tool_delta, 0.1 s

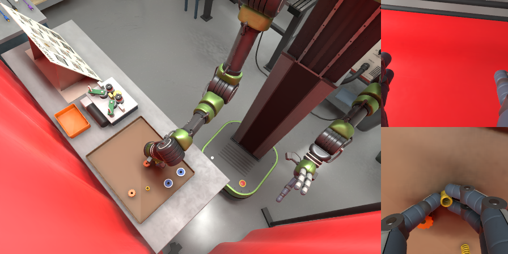R -77 983 303, 0 100 0, 88 0 -48, 4, tips 0 -12 145, 12 9 147, -12 10 147. L 385 788 140, -66 -7 -74, -5 100 -5, 126, tips 0 75 145, 12 -74 147, -12 -74 147. Base. Camera 1857, 6 90 43, 100 -7 0

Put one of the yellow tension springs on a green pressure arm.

R500499494500500500496t500508496i500493497m500493497 L500500500500500500500i500500500m500500500
